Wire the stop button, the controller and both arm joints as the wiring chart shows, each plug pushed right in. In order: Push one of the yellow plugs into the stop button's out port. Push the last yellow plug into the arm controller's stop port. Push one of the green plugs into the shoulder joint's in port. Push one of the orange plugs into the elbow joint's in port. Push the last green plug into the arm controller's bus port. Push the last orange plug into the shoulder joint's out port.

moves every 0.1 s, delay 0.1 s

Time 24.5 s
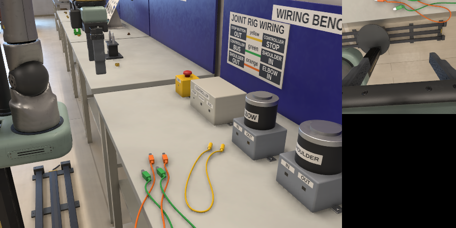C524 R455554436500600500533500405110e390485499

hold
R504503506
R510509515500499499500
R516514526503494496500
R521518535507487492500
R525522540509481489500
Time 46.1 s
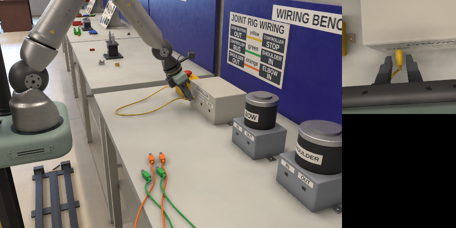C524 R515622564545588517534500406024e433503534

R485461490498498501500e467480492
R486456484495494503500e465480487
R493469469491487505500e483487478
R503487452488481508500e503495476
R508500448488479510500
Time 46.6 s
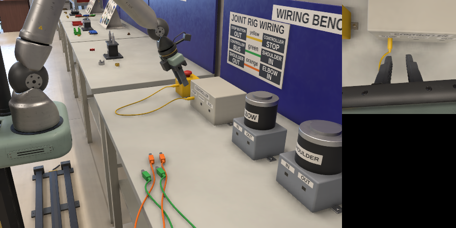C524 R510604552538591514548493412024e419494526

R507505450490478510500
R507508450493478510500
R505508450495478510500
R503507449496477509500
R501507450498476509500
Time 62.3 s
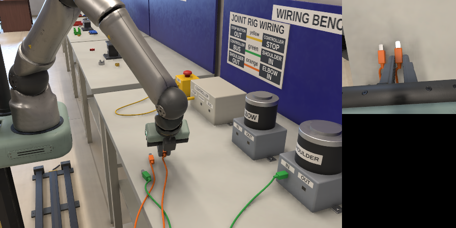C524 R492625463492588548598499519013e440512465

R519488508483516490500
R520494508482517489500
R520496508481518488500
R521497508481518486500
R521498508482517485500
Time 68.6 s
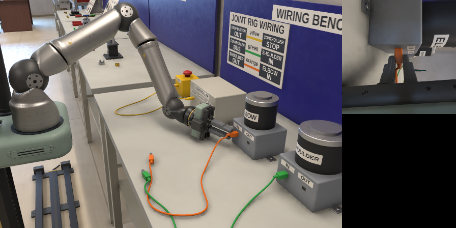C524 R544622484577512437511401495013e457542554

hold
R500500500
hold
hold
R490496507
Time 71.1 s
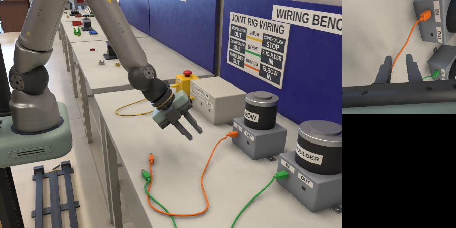C524 R515615468563578501578437498025e429496490

R496501496502495505500
R495502494502495505500
R494501494503495506500e500501493
R492501492503494507500
R490502489504492509500
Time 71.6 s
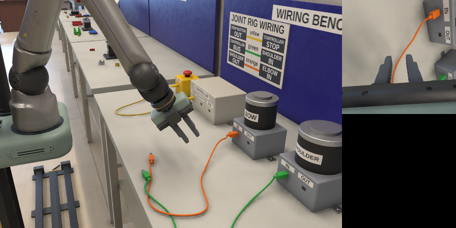C524 R512615464554583510584445503025e427496483

R486503485506489513500
R481502480507486517500
R478502477508483520500
R477503475508482521500
R477503473509482522500
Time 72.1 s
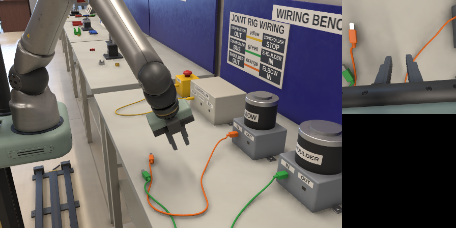C524 R503616454523592531593470521025e434501481

R476502471509482522500
R474501468509483520500e529533481
R474499466508485517500e530534488
R479499471505490510500e522525494
R485500479502495504500e512515497
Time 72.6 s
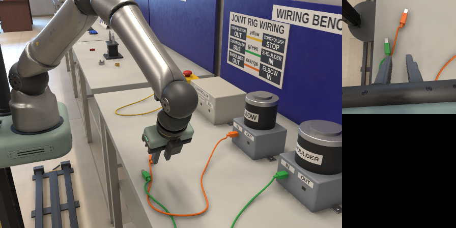C524 R489616437478587544589499546025e450518471

R491499489e505507499
R498500496e502502500
R500500500500500500500
hold
R500502501
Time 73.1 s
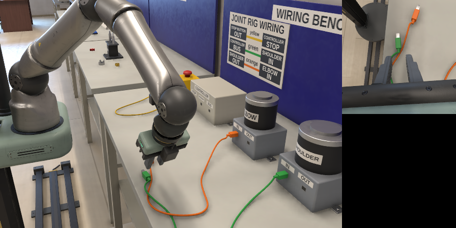C524 R485616433475586545587500549025e453521470

R496510507e506503508
R492519513500501500500e508503513
R491525516
R490528514
R494524509
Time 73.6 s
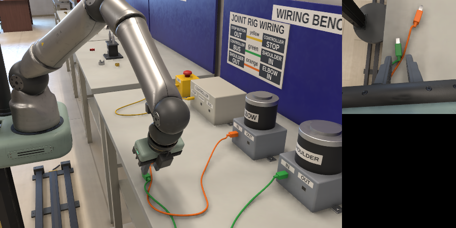C524 R482625438476586545588500548025e456522474

R498516504
R500508501
R500503500
hold
hold
R500500500500500500475
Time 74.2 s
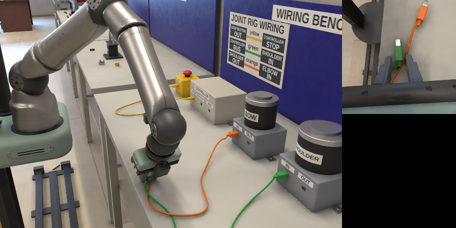C524 R481631440476586545588500548025e458525474

hold
hold
hold
hold
hold
R500487503500501500500
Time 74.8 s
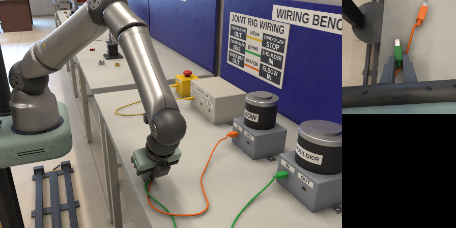C524 R481631440476586545588500548013e458525474

R502475507500502501500
R507471520502508503500
R513474533504516505500
R517482541506522507500
R519491543508525509500
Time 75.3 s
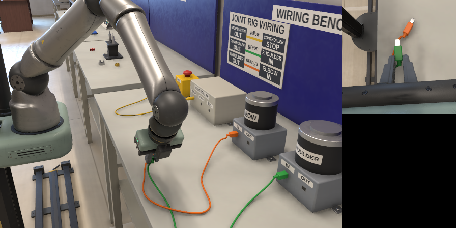C524 R484620449479584550593502536013e454518480

R519498542509525511500
R516500542509524513500
R514499541510524514500
R514499540510523515500
R513499539510522516500
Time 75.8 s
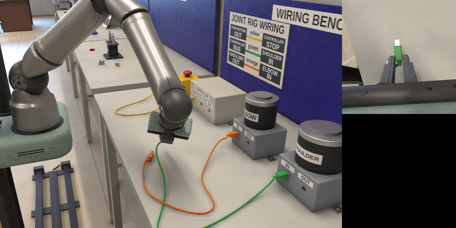C524 R493618472490570570597522491013e456519486

R512499539511521517500
R512497537512520517500
R511497536512519518500
R511498535512518520500
R511498534513517521500
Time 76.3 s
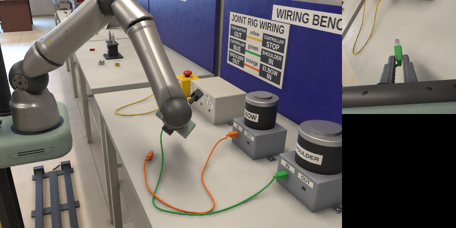C524 R500617493501552585575557465013e459520491

R509498532513515521500
R506498530513514521500
R506498530513514522500
R507499529514513522500
R508499528514511522500
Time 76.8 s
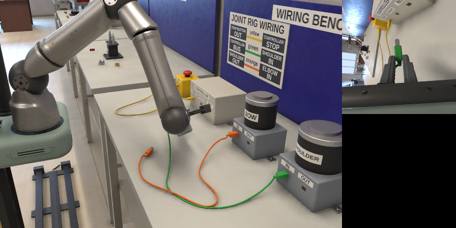C524 R505616511510532594533588466013e462524494

R510501527514510522500
R516506525512508518500
R522510522509506514500
R522512515505503508500
R517510508
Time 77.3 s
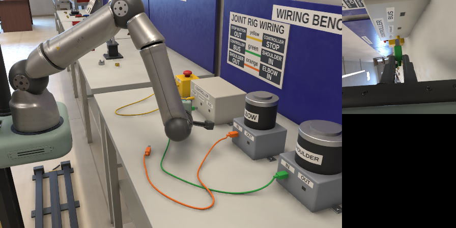C524 R512618526517515597493599486013e467531497

R509506503
hold
R500500500
hold
hold
R502501500500501500500
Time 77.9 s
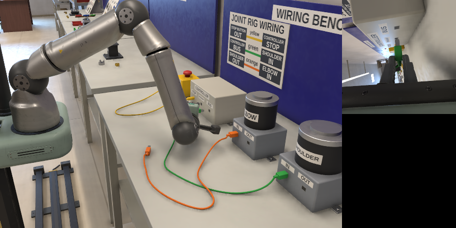C524 R517621528518514597491599488013e469535497

R505502500
R507502500
R507502501
R507502501
R507501502
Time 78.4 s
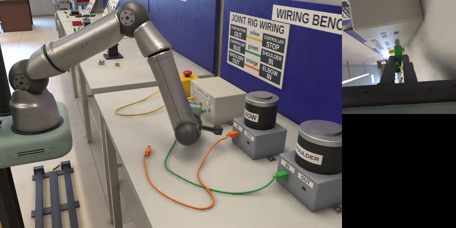C524 R520621528518514597491599488013e470536497

R506500502
R505500502
R505500502
R506500502
R506500502
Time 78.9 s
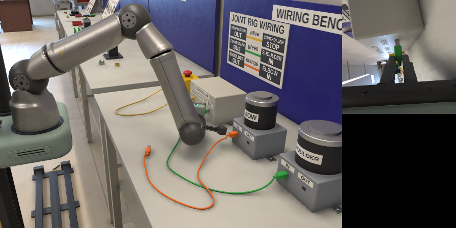C524 R523622529518514597491599488013e471537497

R507501502499501500500
hold
hold
hold
R504501502
R505501502500503499500
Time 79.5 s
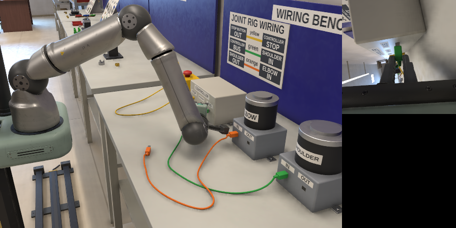C524 R524622530518513597491599488013e471538497

R507501503500503498500
R509501504500503498500
R509501504
R509500505
R510500505
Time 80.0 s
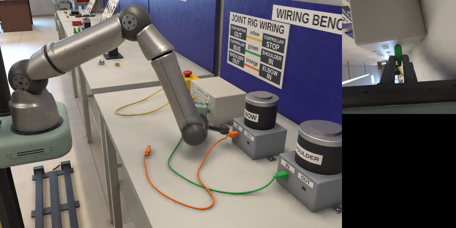C524 R525622530520512597493599489013e471539497

R510500505
R510500506
R511500506
R512500506
hold
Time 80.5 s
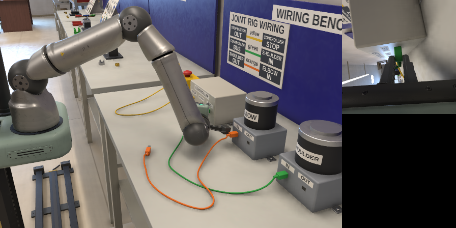C524 R526622530519513597493599488013e472539497

hold
R504499503
R501499502
R499499502
R499499501
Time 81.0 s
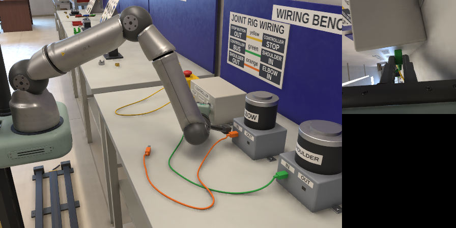C524 R527622531521513597493599489013e472539497

hold
R499499501
hold
R500500500500500500500
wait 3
R500500500500500500515
R499499500500500500512
R498499501
hold
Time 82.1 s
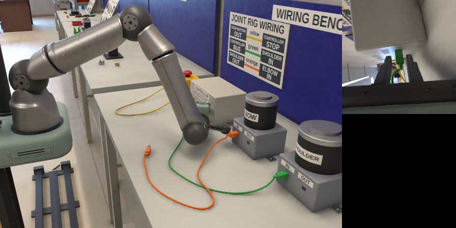C524 R527622531522512597493599489025e471539497

R500500500500499500500
hold
hold
hold
R497497489
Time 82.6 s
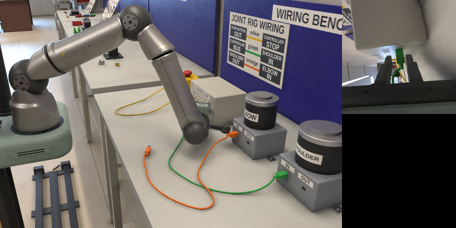C524 R527622531521513597494599489025e471539497

R493491478499500499500
R487480472497497496500
R481472471494493492500
R477478472490489487500
R476489473487487482500
